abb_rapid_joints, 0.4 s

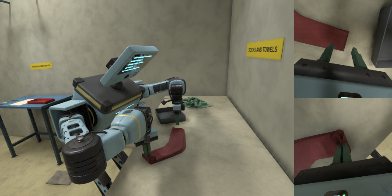R joints 126 33 -91 132 92 -88 136, 358 -96 871, 2 2 -100, -60 -80 -3, 3. L joints 127 59 -87 131 -83 91 -90, 399 227 903, 1 -5 -100, -31 95 -6, 52. Torso joints 333. Base. Camera 697 -600 1326, -51 82 -28, 86 50 -9
T_ROB_R: MoveAbsJ [125.8,33.1,-90.9,132.0,91.8,-87.7,135.5], vmax, fine, tool0;
T_ROB_R: g_MoveTo 3.3;
T_ROB_L: MoveAbsJ [127.3,58.7,-86.7,130.5,-82.8,90.9,-89.7], vmax, fine, tool0;
T_ROB_L: g_MoveTo 52.4;
Set_torso [333.3];
Set_base [0.0,0.0,0.0];

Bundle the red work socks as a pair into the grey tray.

T_ROB_R: MoveAbsJ [130.1,21.8,-86.2,116.9,99.7,-92.7,127.1], vmax, fine, tool0;
T_ROB_R: g_MoveTo 5.8;
T_ROB_L: MoveAbsJ [127.2,58.8,-86.7,130.4,-82.8,90.9,-89.9], vmax, fine, tool0;
Set_base [0.0,0.1,0.0];
